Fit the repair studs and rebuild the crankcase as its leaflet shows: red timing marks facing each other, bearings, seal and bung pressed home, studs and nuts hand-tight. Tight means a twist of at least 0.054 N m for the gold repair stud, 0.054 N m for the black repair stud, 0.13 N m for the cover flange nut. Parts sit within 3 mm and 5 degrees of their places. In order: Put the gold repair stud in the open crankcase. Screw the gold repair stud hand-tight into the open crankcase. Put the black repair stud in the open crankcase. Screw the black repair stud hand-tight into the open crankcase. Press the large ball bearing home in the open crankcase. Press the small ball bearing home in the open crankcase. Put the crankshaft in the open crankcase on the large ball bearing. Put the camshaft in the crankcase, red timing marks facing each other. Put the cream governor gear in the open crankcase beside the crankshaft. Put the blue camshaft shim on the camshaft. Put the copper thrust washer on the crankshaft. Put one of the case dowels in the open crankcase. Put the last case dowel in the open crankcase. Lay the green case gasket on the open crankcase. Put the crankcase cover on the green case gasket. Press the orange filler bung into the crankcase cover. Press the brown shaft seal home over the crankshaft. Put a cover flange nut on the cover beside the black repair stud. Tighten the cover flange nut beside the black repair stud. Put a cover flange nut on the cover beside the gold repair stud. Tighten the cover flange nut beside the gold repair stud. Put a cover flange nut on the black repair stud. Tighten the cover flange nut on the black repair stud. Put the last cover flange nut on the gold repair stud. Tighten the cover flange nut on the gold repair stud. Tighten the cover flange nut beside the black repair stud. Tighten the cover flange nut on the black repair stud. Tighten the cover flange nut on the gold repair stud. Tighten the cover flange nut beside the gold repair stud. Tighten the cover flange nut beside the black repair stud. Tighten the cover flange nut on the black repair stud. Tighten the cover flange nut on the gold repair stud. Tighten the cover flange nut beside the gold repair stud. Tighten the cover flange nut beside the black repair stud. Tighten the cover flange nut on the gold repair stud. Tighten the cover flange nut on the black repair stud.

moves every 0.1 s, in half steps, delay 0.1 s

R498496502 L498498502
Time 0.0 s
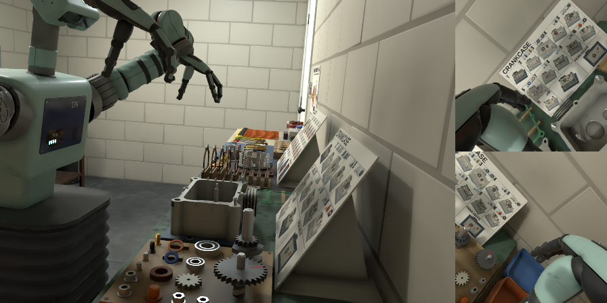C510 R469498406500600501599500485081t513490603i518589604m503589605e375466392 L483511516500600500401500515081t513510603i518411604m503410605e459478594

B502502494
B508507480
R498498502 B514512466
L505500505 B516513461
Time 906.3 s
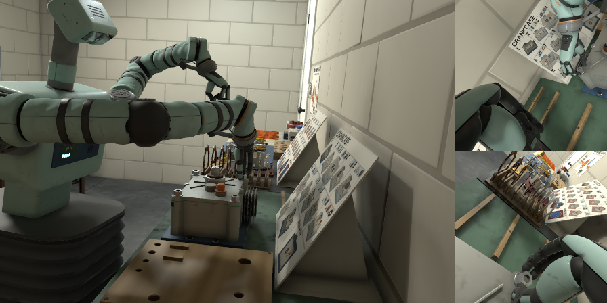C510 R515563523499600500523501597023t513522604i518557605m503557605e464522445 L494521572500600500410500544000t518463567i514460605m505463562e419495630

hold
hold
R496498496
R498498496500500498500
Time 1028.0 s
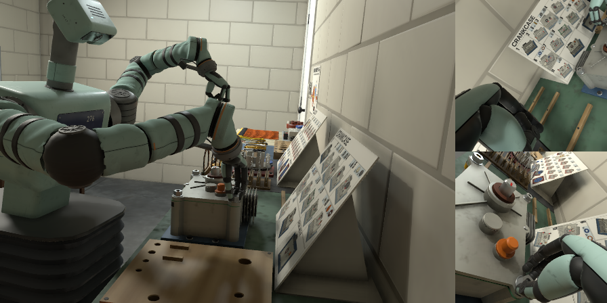C510 R508562473500600500557500582013t511530605i518557605m504553608e447530401 L494521572500600500410500544000t518463567i514460605m505463562e419495630

R502500504500520502500
R502500502500512500500
hold
R502500502
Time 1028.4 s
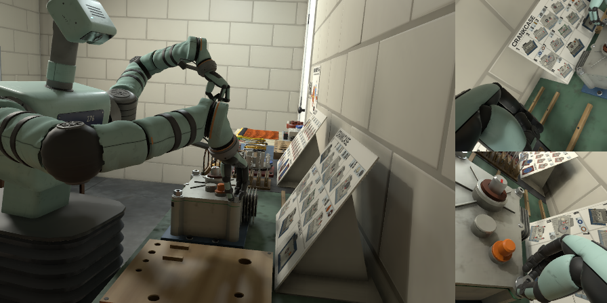C510 R508562473500600501566499575013t510529605i518557605m504553608e447528400 L494521572500600500410500544000t518463567i514460605m505463562e419495630

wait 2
R502500502500508502500
R502500502500516502500
R502500502498518500500
R502500502498516500500
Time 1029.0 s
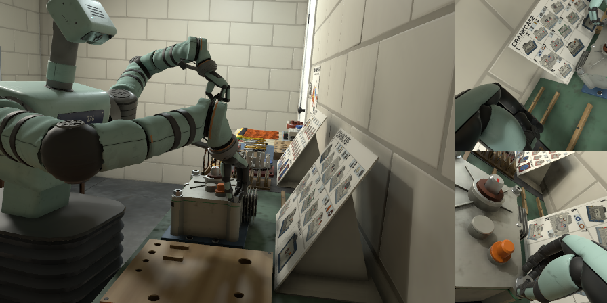C510 R508562473499600501570500572013t509529605i518557605m504553608e447528400 L494521572500600500410500544000t518463567i514460605m505463562e419495630

R502500502500510500500
hold
R502500500
hold
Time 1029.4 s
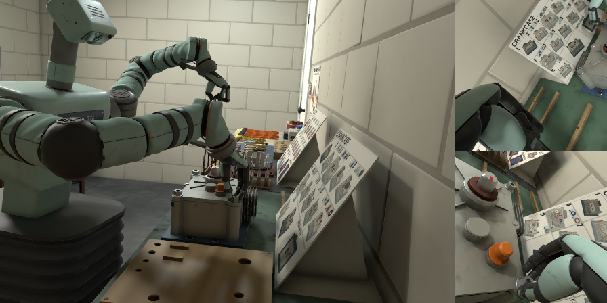C510 R508562473500600501575499567013t508529605i518557605m504553608e447527400 L494521572500600500410500544000t518463567i514460605m505463562e419495630

hold
R502500500498508500500
R502500500498514500500
R502500502500514502500
R504500500500514502500
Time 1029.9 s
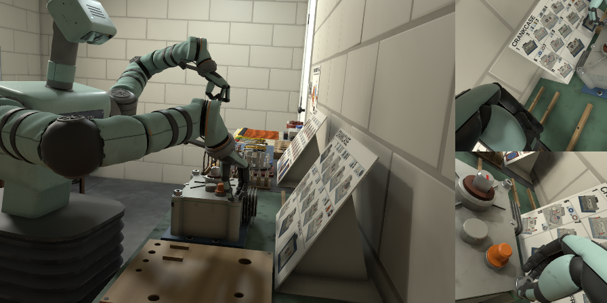C510 R508562473500600500578500562014t508529605i518557605m504553608e447526400 L494521572500600500410500544000t518463567i514460605m505463562e419495630

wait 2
R502500500
hold
Rt502505498m500486494
Rt501502500m500495499
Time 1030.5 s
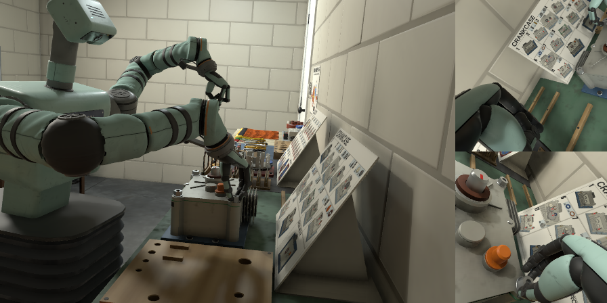C510 R509562474500600501581500559014t507529605i518557605m504553608e447525400 L494521572500600500410500544000t518463567i514460605m505463562e419495630

R502498500t500500499i500501500m500501500
R500494498t500501500i500502500m500503501
R498490496t500501499i500503500m500504500
R496484498i500503500m500504500
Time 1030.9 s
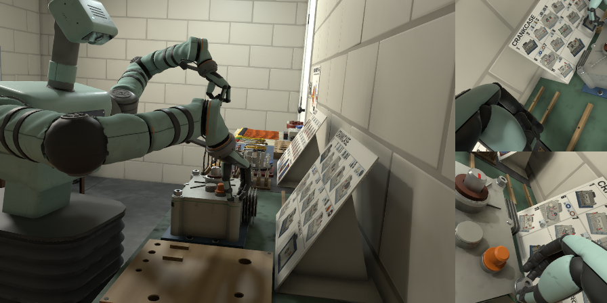C510 R509562474499600500581500558019t507524606i518557605m504553608e447525400 L495521573500600500410500544000t518463567i514460605m505463562e419495630

R496480500t501496499i500506500m500507499
R496486500t503491499i500508500m500507498
Rt504493499i500506500m499504498
R498496498t504496500i500502501
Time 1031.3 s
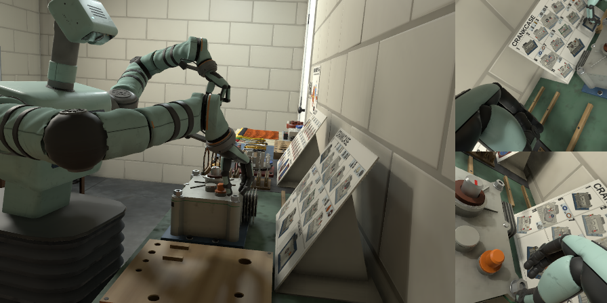C510 R509560474499600500581500558027t508522605i518563605m505560607e447523400 L494521572500600500410500544000t518463567i514460605m505463562e419495630

Rt503500500i500498500m499499499
Ri500496500
Ri500496500
R498490500t501502500i500495500m500498500
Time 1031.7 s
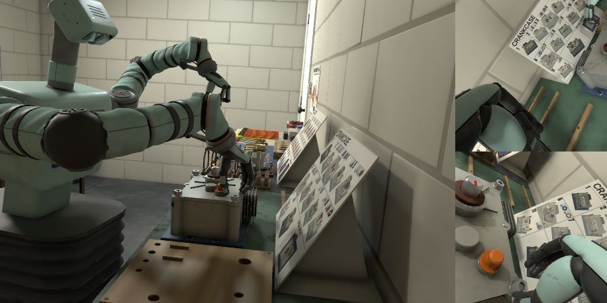C510 R509560474499600500581500558031t512518604i518564605m503560605e447523400 L494521572500600500410500544000t518463567i514460605m505463562e419495630

R498478500i500495500
R491462511t501508498i500495499m500497499
R480446533500498500500t500501500i500498500m500499500
R468452558500494500500t500507499i500495499m500497499
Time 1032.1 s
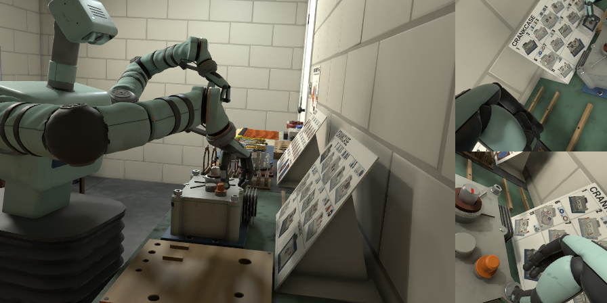C510 R509555475499600501581500558025t513521604i518559605m503558605e447520401 L494521572500600500410500544000t518463567i514460605m505463562e419495630

R455474579500490500500t500497501i500500501m500500501
R450490590500490500500i500501500m500501500
R448496594500490500500
R448498594500490500500i500501500
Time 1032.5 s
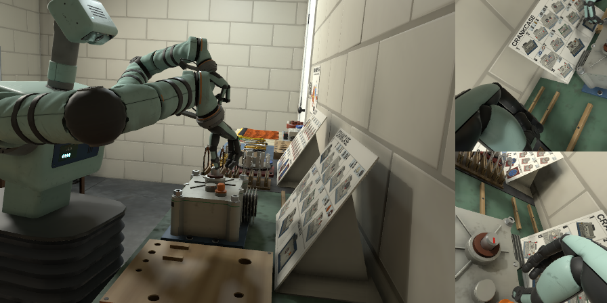C510 R500549491499600500578501563022t513523604i518557605m503557605e453514409 L494521573500600500410500544000t518463567i514460605m505463562e419495630

R448498592502490500500
R448496594502490500500
R446494594502490500500
R454502583502490500500
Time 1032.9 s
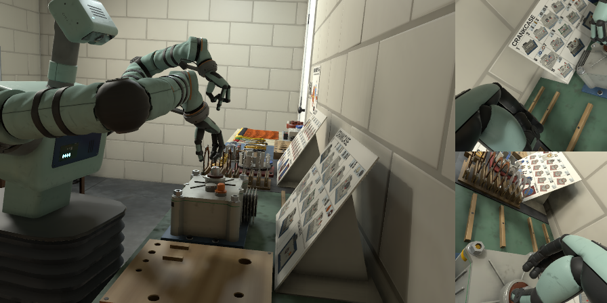C510 R490549513499600500573501569025t513521604i518558605m503558605e459511424 L494521572500600500410500544000t518463567i514460605m505463562e419495630

R464520563502492500500
R476534536
R487538513
R494534502
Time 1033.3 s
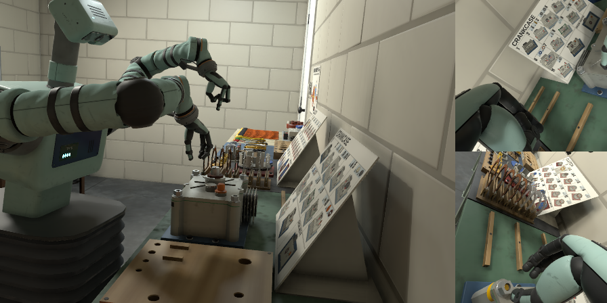C510 R482553528499600500569501572025t513521604i518558605m503558605e462511436 L494521573500600500410500544000t518463567i514460605m505463562e419495630

R498524498500498500500
R498512498
R498504498
hold
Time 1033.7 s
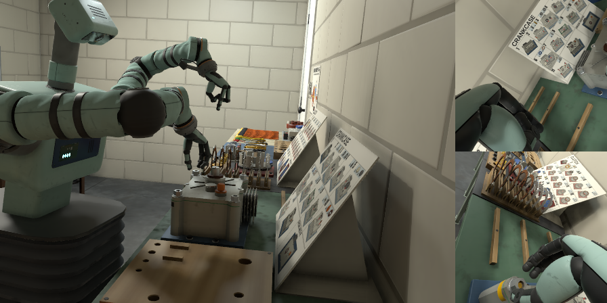C510 R482560528499600500568501573025t513521604i518558605m503558605e463515436 L494521572500600500410500544000t518463567i514460605m505463562e419495630

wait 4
R498496498
hold
hold
R496502498500502498500t500501500i500499500m500499500
R496508500
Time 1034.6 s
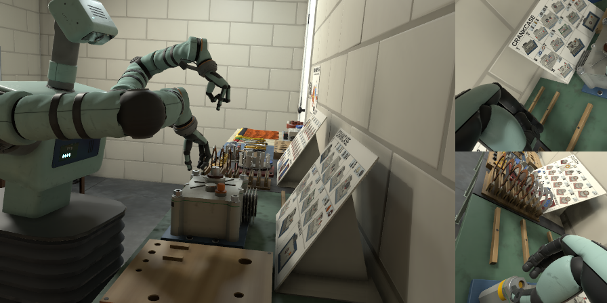C510 R482560528499600500568501573025t513521604i518558605m503558605e463515436 L494521572500600500410500544000t518463567i514460605m505463562e419495630

R496512500
R496512498
R496506498
hold
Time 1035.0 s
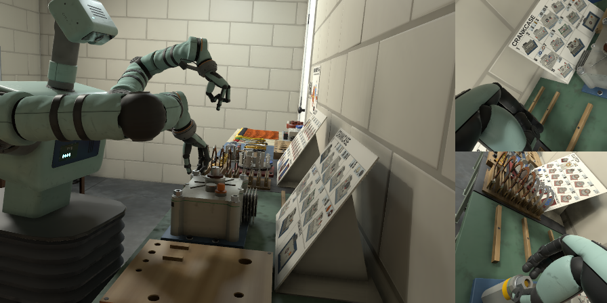C510 R482563528500600500569500572023t513521605i518557605m503558605e463517436 L494521572500600500410500544000t518463567i514460605m505463562e419495630

R498498498500502500500
hold
hold
R498496500
